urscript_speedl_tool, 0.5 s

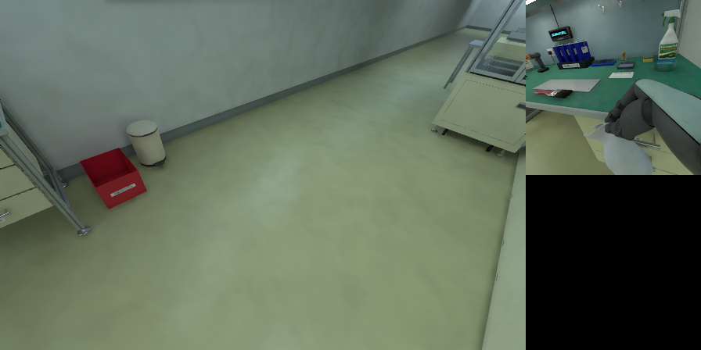R -1303 509 604, -55 70 -45, -70 -9 71, 0, tips 13 37 125, 20 48 125, 5 49 126, -11 47 121, -28 48 110. Base. Camera 1430, 4 68 74, 100 -6 0

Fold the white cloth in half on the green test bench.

speedl(in_tool([-0.049, 0.127, -0.006, 0.10, 0.00, 0.10]), a=5)
rq_move(255)
set_thumb([0.000, 0.000, 0.000])
set_index([0.000, 0.000, 0.000])
set_middle([0.000, 0.000, 0.000])
set_ring([0.000, 0.000, 0.000])
set_little([0.000, 0.000, 0.000])
set_base([0.000, 0.000, 0.000])
